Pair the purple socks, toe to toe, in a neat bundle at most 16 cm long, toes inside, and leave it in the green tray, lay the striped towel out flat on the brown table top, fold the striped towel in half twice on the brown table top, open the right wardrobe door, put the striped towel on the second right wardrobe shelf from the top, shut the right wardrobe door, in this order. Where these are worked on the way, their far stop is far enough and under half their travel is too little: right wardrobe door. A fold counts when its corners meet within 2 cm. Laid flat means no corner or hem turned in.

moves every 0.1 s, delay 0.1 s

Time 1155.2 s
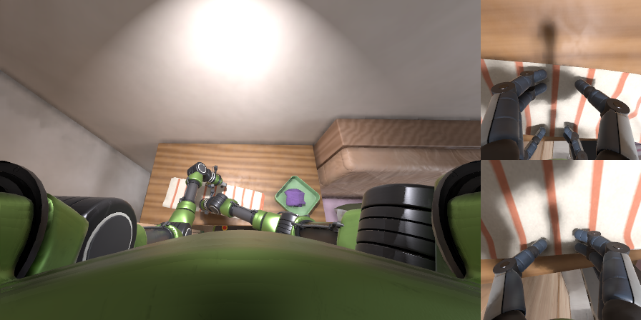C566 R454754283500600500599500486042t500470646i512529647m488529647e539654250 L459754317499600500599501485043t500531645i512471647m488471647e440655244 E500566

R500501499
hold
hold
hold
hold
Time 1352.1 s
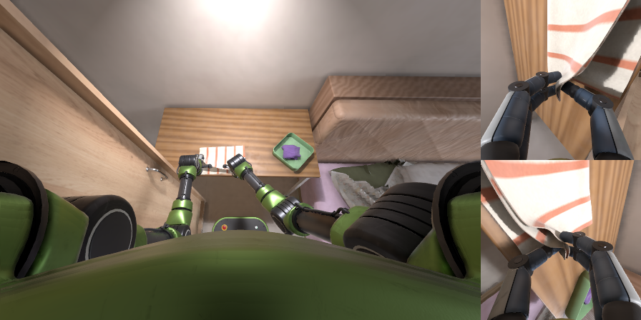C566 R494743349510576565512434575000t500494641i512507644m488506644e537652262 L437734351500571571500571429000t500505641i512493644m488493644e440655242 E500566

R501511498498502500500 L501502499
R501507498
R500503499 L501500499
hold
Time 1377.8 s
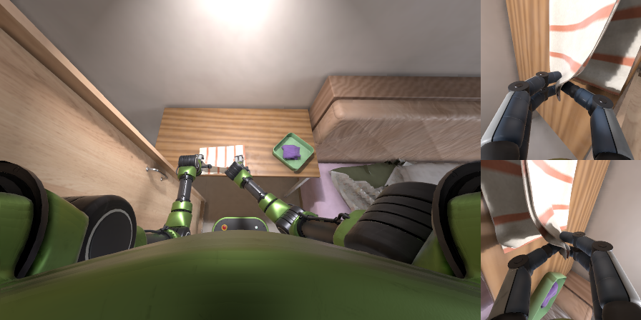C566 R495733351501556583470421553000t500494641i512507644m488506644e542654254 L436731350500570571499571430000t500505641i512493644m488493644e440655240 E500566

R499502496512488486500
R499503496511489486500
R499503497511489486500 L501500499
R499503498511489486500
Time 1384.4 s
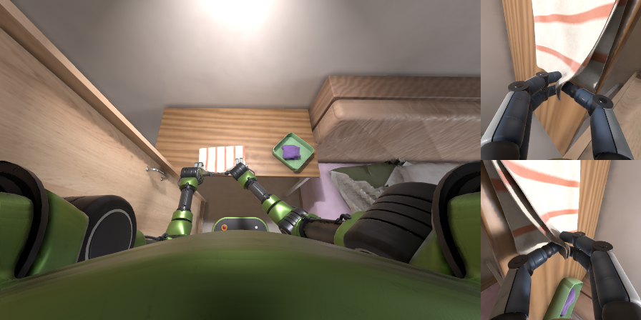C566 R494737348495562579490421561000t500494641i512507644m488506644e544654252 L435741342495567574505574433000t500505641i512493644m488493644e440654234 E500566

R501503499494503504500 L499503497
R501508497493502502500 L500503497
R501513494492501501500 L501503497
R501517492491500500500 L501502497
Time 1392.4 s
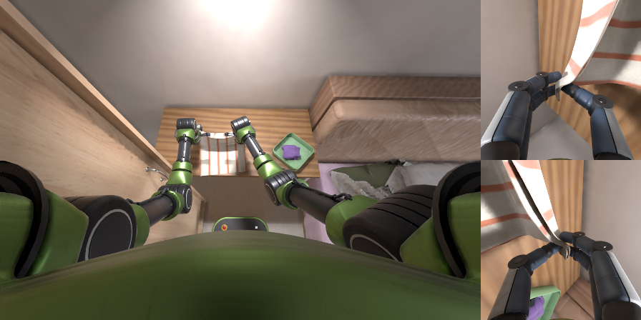C566 R495714387500571571500429571000t500494641i512507644m488506644e532644284 L435714386500571571500571429000t500505641i512493644m488493644e439649275 E500566

R501505470 L501503467
R501505472 L501504468
R501505475 L501504469
R501506477 L500505471
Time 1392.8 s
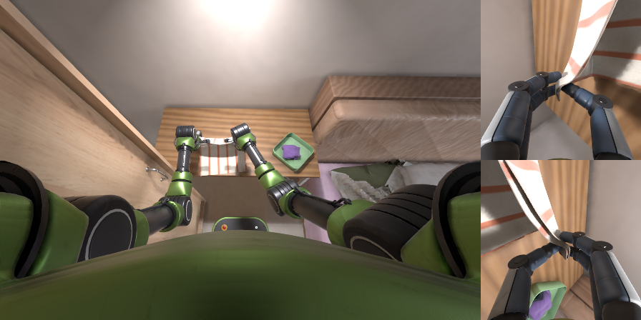C566 R495716378500571571500429571000t500494641i512507644m488506644e534647276 L435715377500571571500571429000t500505641i512493644m488493644e439652265 E500566

R502507478 L500506473
R502508479 L500507474
R501509479 L501508475
R500509479 L502509475
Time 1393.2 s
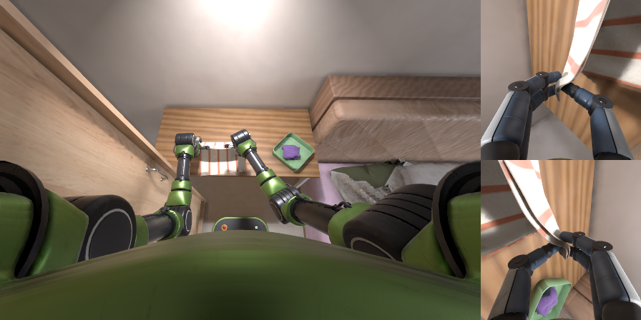C566 R496718372500571571500429571000t500494641i512507644m488506644e536650270 L435717369500571571500571429000t500505641i512493644m488493644e439654257 E500566

R500511478 L502511475
R501511478 L502512477
R502512478 L501513479
R502512480 L501513480
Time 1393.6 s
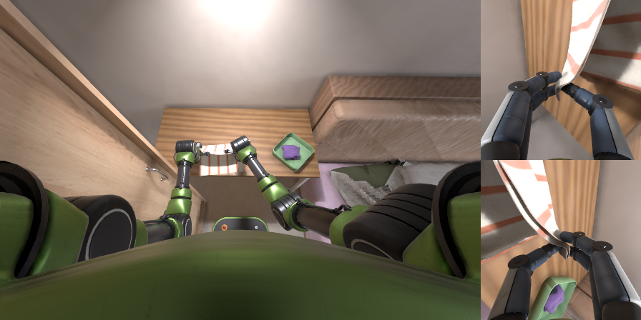C566 R496721365500571571500429571000t500494641i512507644m488506644e538651266 L435721362500571571500571429000t500505641i512493644m488493644e440655250 E500566

R501511481 L501513482
R501509485 L501511484
R500507488 L501509487
hold
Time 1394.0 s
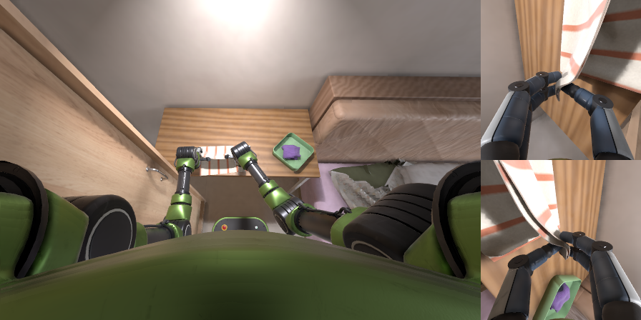C566 R496725360500571571500429571000t500494641i512507644m488506644e540652262 L435725357500571571500571429000t500505641i512493644m488493644e440655246 E500566

R500502495 L501503495
hold
hold
hold
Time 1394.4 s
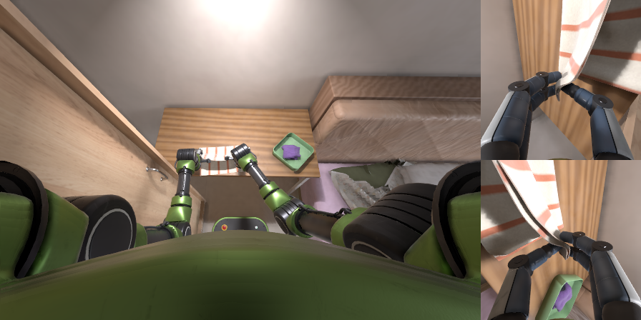C566 R496726359500571571500429571000t500494641i512507644m488506644e540653261 L435726355500571571500571429000t500505641i512493644m488493644e440655244 E500566

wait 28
R500501498 L500501497
R500503496500499500500 L500503495501499500500
R500506493499498500500 L500507493501498500500
R500508490499497500500 L499509491502498500500
R500510488499497500500 L500512489502497500500
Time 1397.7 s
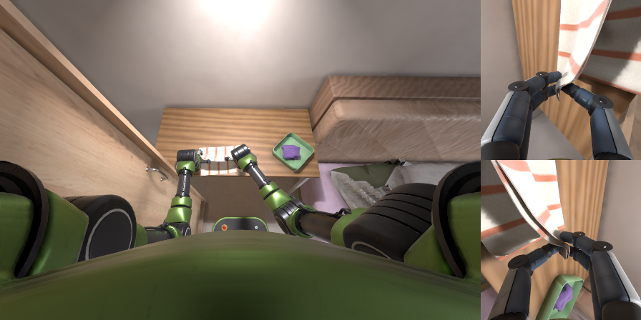C566 R496727358499571570500430571000t500494641i512507644m488506644e540653260 L435727354499570571500571430000t500505641i512493644m488493644e440655243 E500566

R500512487499496500500 L500514488502496500500
R501513487499496500500 L500514487503496500500
R501514487499496500500 L500514486503496500500
R501515488499496500500 L500514487503496500500
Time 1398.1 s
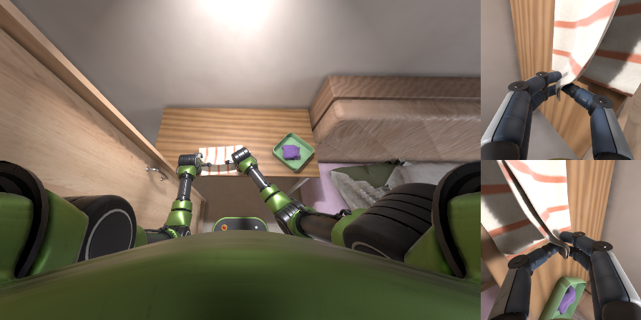C566 R495730355497572569497430572000t500494641i512507644m488506644e541653258 L435731351497569573503573431000t500505641i512493644m488493644e440655240 E500566

R500516488 L501515488
R499516489499497500500 L501515489501498500500
R499517490499498500500 L500516489
R499517490498499500500 L500516489500499500500
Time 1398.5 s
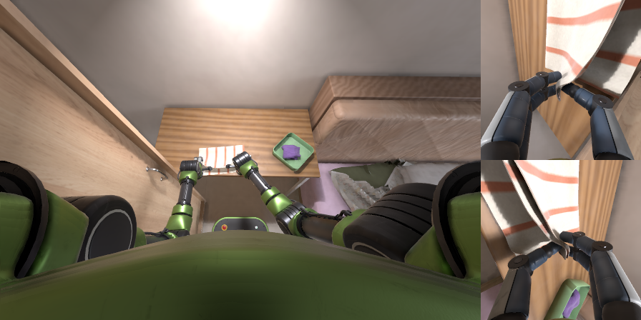C566 R495735351494572569494431572000t500494641i512507644m488506644e542653257 L435736348494567574505574433000t500505641i512493644m488493644e440655238 E500566

R498517491498499500500 L499516490
R499516492498499500500 L500515491500499500500
R499515493498499500500 L500512492
R500513495 L501510493500499500500
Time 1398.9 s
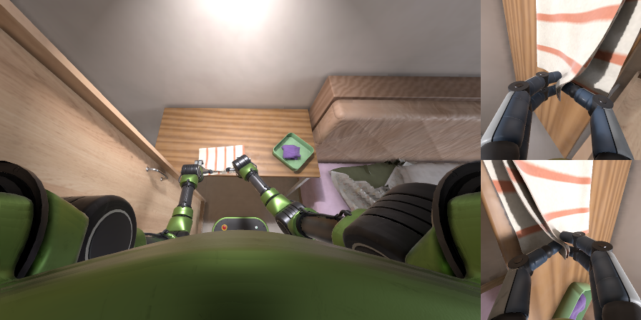C566 R495741348494574567493433574000t500494641i512507644m488506644e541653258 L435741345493567574506574433000t500505641i512493644m488493644e440655237 E500566

R501512495 L502507495
R502509495 L502506495
R503507495 L503506496
R504504496 L503505497
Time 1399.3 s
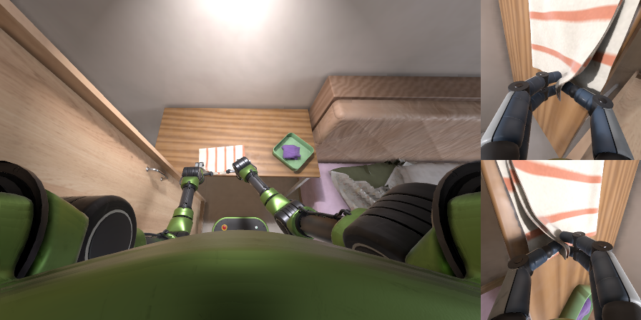C566 R495745347493575566493433574000t500494641i512507644m488506644e540653259 L435744343493567574506574433000t500505641i512493644m488493644e440655237 E500566

R506503495 L504505497
R506502496 L503504497
R507501496 L503504497
R506501497 L503503497
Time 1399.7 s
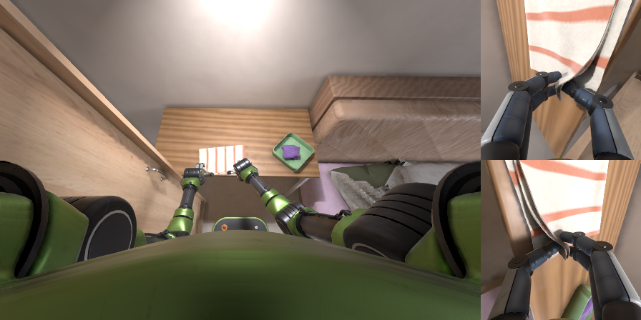C566 R496746346493575566493434574000t500494641i512507644m488506644e541653258 L436746342493567574506574433000t500505641i512493644m488493644e440655237 E500566

R506501497 L503502497
L503501497
R504501497 L503501497
L502501498
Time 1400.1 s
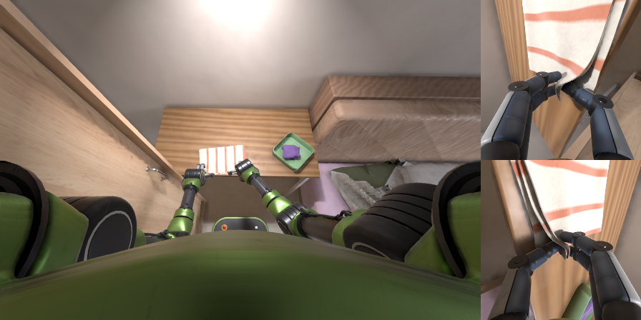C566 R498747345493575566493434574000t500494641i512507644m488506644e542654257 L437747342493567574506574433000t500505641i512493644m488493644e440655237 E500566

R503501497 L502502498
hold
hold
hold
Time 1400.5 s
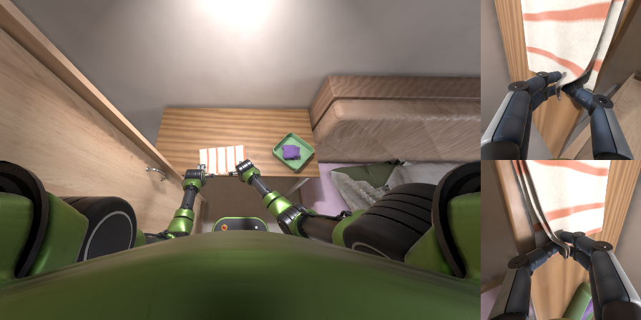C566 R498747345493575566493434574000t500494641i512507644m488506644e542654257 L437747341493567574506574433000t500505641i512493644m488493644e440655237 E500566

hold
L500499499
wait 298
R500498500 L500498500
R500496501t500509496i500492497m500492497 L500496502t500492496i500508497m500508497
R500495502t500498501i500502500m500502500 L500494503t500503501i500499500m500499500
R500494502t500489504i500509502m500509502 L500493503t500512504i500492502m500492502
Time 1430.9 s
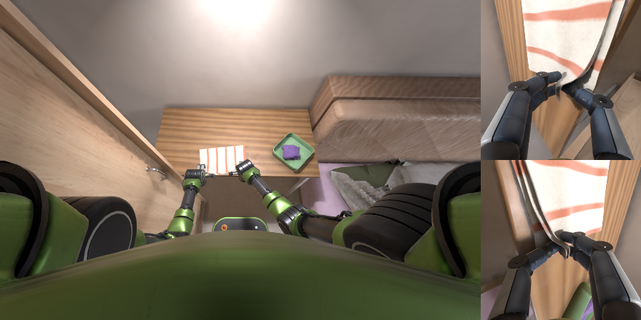C566 R498747345493575566493433574000t500494642i512507645m488506644e542654256 L437747342493567574506574433000t500505641i512492644m488493644e440655237 E500566

R500494502t500487504i500511502m500511502 L500492503t500514504i500490502m500489502
R500493502 L500493503i500491502
R499493502t500493501i500506501m500507501 L500493503t500507501i500493501m500493501
R499494502501500500500 L501493503
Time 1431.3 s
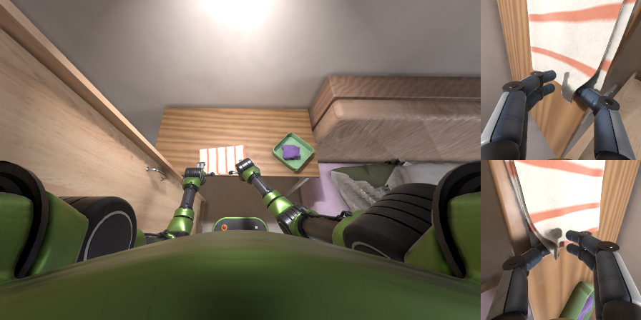C566 R498745346493575566493434574017t500482645i512517646m488516646e543654256 L437745343493567574506574433018t500518645i512484646m488483646e440655237 E500566

R499495502m500502500 Lt500501500i500498500m500499500
hold
hold
R501499499 L500499499
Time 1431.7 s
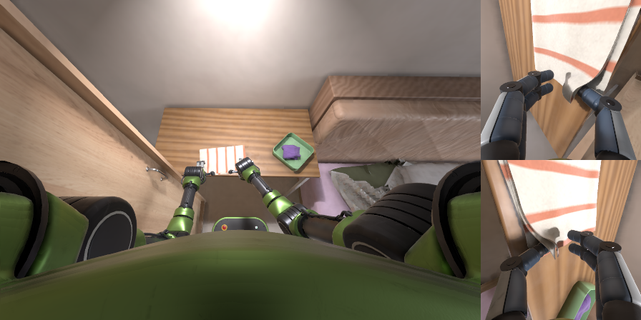C566 R498744347493574567493433574022t500480646i512519647m488519646e543654256 L437743344493567574506574433022t500520645i512481647m488481647e440655237 E500566

R503500498 L500499496
R505500497 L501499494
R506500496 L501499491
R506499496 L501499491
R506499497 L501499490
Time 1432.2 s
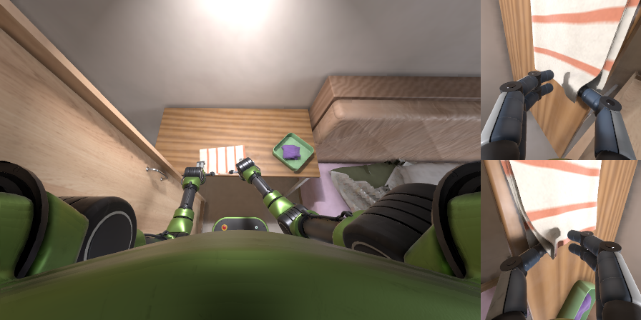C566 R499744346493574567493433574022t500480646i512519647m488519646e543654256 L437743342493567574506574433022t500520645i512481647m488481647e440654236 E500566

R507499497 L501499491
R507499497 L500499491
R507500497 L500499491
R507500497 L500499491
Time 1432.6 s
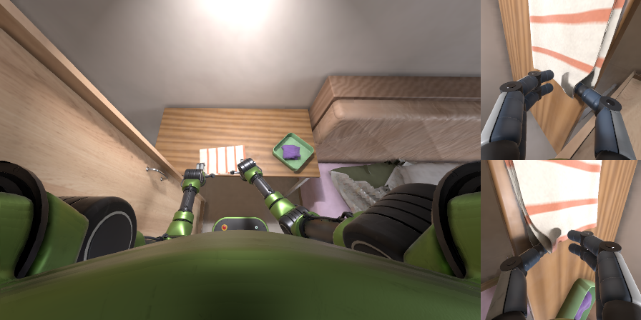C566 R501744345493574567493433574022t500480646i512519647m488519646e544654254 L437743340493567574506574433022t500520645i512481647m488481647e440654233 E500566

R507500497 L501499491
R508499496 L501499490
R509498496 L501499489
R510498495 L501499486
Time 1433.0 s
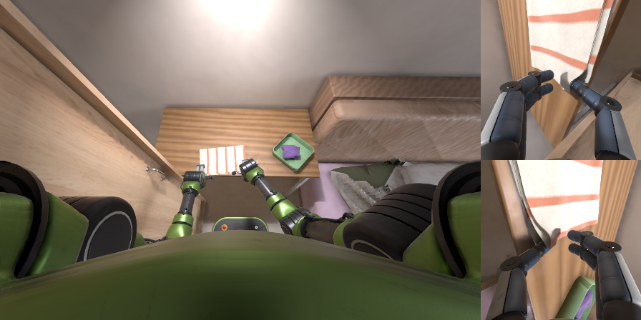C566 R503744345493574567493433574022t500480645i512519647m488519646e545654253 L437743337493567574506574433022t500520645i512481647m488481647e440654231 E500566

R510499495 L502499485
R510499495 L502498485
R510499496 L503498485
R510499496 L502498485
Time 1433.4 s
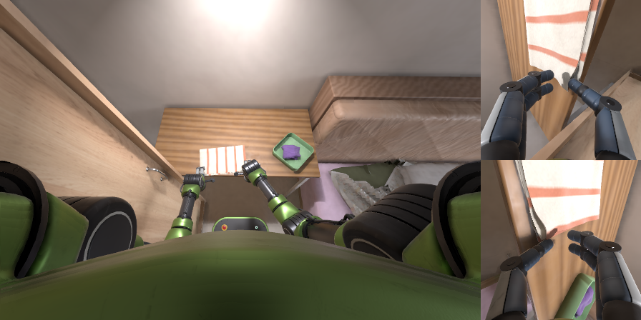C566 R506743343493574567493433574022t500480645i512519647m488519646e547655251 L438743333493567574506574433022t500520645i512481647m488481647e440653227 E500566

R509499495 L502499486
L501499490
R504499497
hold
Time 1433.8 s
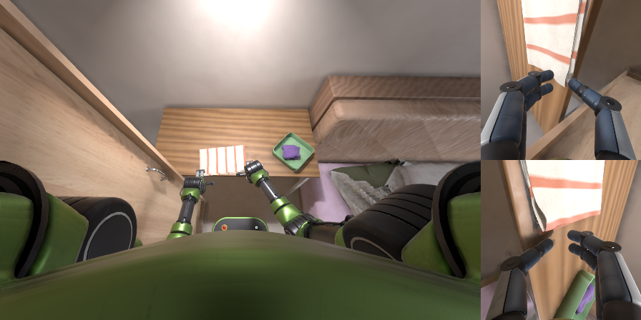C566 R509743342493574567493433574022t500480645i512519647m488519646e548655249 L438743329493567574506574433022t500520645i512481647m488481647e440652223 E500566

hold
hold
R502499498502499500500 L500499498501500500500
R504498496505498501500i500501500m500501500 L500499496502500500500t500501500i500499500m500499500
R508497493509497501500 L500499493504500501500
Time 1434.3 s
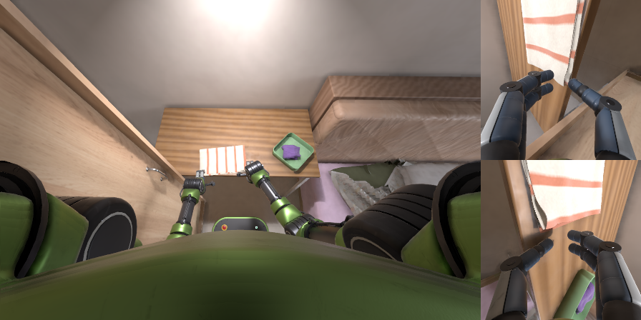C566 R509743342493574567492433574022t500480645i512519647m488519646e548655248 L438743329493567574506574433022t500520645i512481647m488481647e440652223 E500566

R511496490513497502500t500499500i500502500m500502500 L500499490505500501500
R512496487516496502500m500501500 L500499489506500501500t500501500m500499500
R513496485518496502500t500498500m500501500 L500499489507500500500t500501500i500499500m500499500
R513498482519495503500i500501500m500501500 L500498489507500500500m500499500
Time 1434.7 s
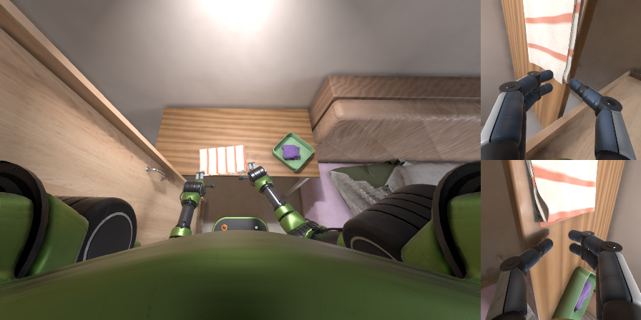C566 R512742340490566575491425565024t500479646i512520647m488520646e552655241 L438742326492564577506577437024t500521645i512480647m488480647e439651219 E500566

R512499480520495503500 L500499488507499501500t500501500i500498500m500499500
R511501475520495504500 L500498488507499501500i500499500m500499500
R510502473520496504500i500501500m500501500 L500499488507500501500t500501500i500499500m500498500
R509503472520496504500 L500498488507500501500t500501500i500499500
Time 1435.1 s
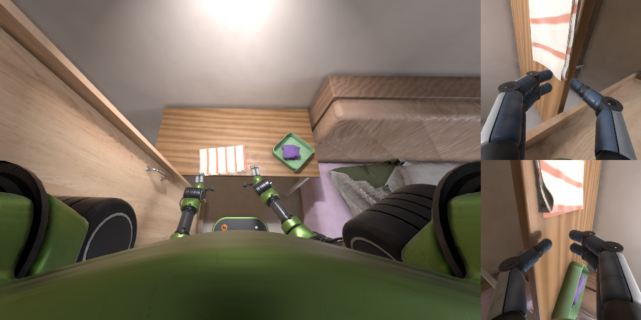C566 R515742335484549586491413548026t500477646i512521647m488521646e557654231 L438742323491558581506582443026t500522645i512479647m488479647e439650215 E500566

R507504474520496504500t500499500i500501500m500501500 L500498488507500501500t500501500
R505508479519496504500i500501500 L500498488507500500500t500501500i500499500
R502512485517496504500t500499500i500501500m500501500 L500498490506500500500
R501515491514497503500t500499500 L500499492505500500500
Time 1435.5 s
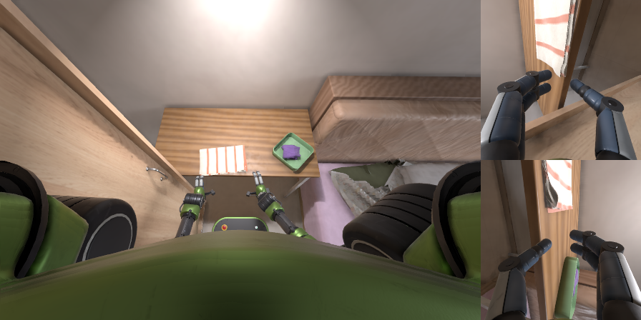C566 R518742328479529594493404528028t500477646i512522647m488522647e562652226 L438741320491551585505586449028t500523645i512478647m488478647e438649211 E500566

R499517494510497503500 L500499494504500501500
R497515496506497503500
R497510497503498502500 L500500498502500500500
R498505498
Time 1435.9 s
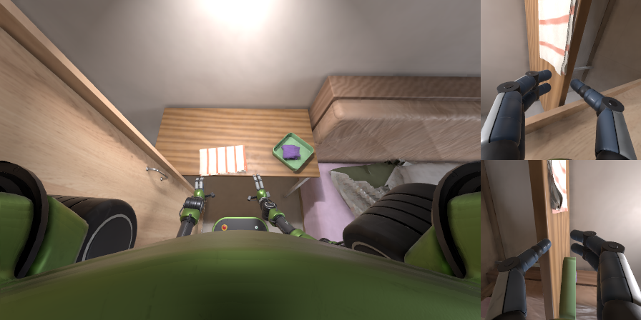C566 R518747326476516596495401515029t500476646i512523647m488523647e560653230 L438741318491547588505588453029t500524645i512478647m488477647e437648209 E500566

hold
hold
hold
hold
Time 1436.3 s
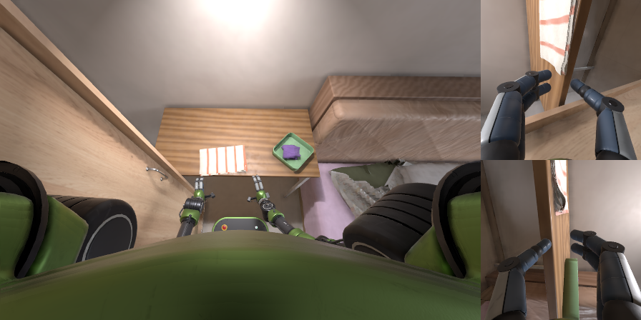C566 R518748325475514596496401514029t500476646i512523647m488523647e559653231 L438741318491546588505589454029t500524645i512478647m488477647e437648208 E500566

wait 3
L500500500
hold
hold
R500496501499501499500t500501500i500499500m500499500
R498492500496501499500t500504500i500497500m500497500
R496487500493502498500t500506498i500495499m500496499
R494484500490502498500t500503500i500496500m500497500
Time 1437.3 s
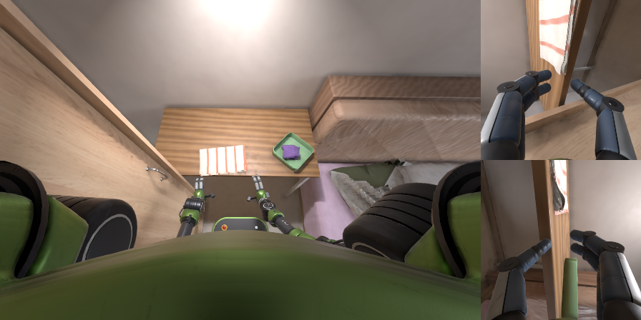C566 R518747325475515596495401515028t500477646i512522647m488522647e560653230 L438741318491546588505589454029t500524645i512478647m488477647e438648208 E500566

R490482500487503498500t500501500i500499500m500499500
R487482500484503497500t500506499i500496499m500496499
R485485501483503497500t500502500i500498500m500498500
R484489503482502497500t500504500i500495500m500496500
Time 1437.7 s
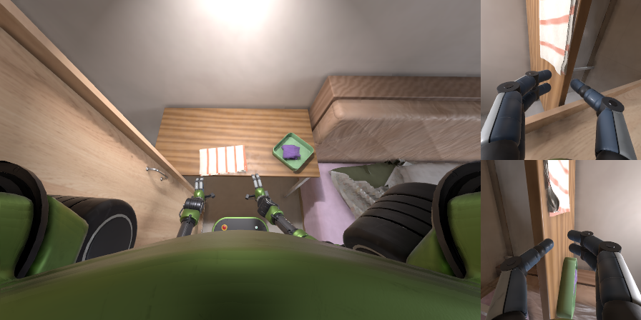C566 R516742326480527594493404527020t500481645i512518646m488519646e563652226 L438741318491546588505589454029t500524645i512478647m488477647e437648209 E500566

R483492508482503498500t500503501m500497501
R481493513482503498500i500496500m500496500
R479495519482503497500t500504500i500495500m500496500
R478496523483503497500t500505500i500495500m500495500
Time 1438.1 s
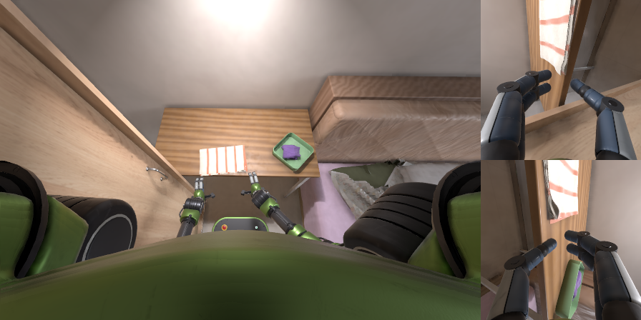C566 R511740328484545588492411545012t500486645i512514646m488515647e562653228 L438741318491546588505589454029t500524645i512478647m488477647e437648209 E500566

R478497526483503497500t500505500i500495500m500496500
R479498527483503497500t500505500i500495500m500495500
R482500527483504498500t500505500i500495500m500495500
R485503525485504498500t500504500i500496500m500495500
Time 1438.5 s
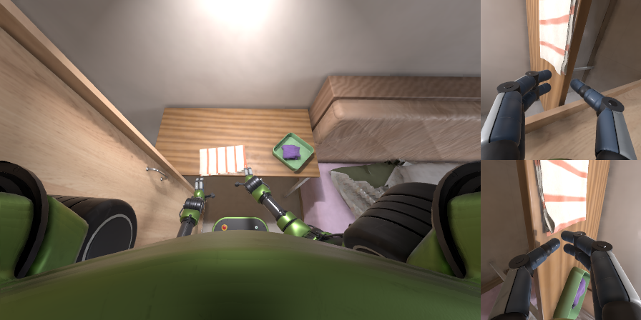C566 R504739335488561578491421560001t500491645i512508647m488510646e555655238 L438741318491546588505589454029t500524645i512478647m488477647e438648208 E500566

R488506522487504499500i500497500m500495500
R491507518490503499500t500506497i500495498m500495498
R495505513t500514493i500488495m500490495
Rt500519489i500484492m500486493
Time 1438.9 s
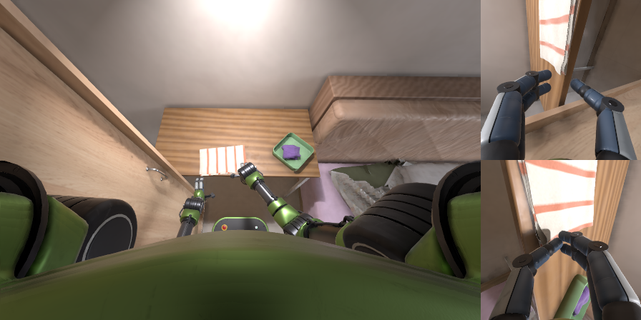C566 R500741342492572569492431572000t500495645i512505647m488505647e547655250 L438741318491547588505589454029t500524645i512478647m488477647e438648208 E500566

Rt500521487i500482490m500484491
Rt500519488i500484491m500485492
R500500499i500484491m500485492
Rt500518489
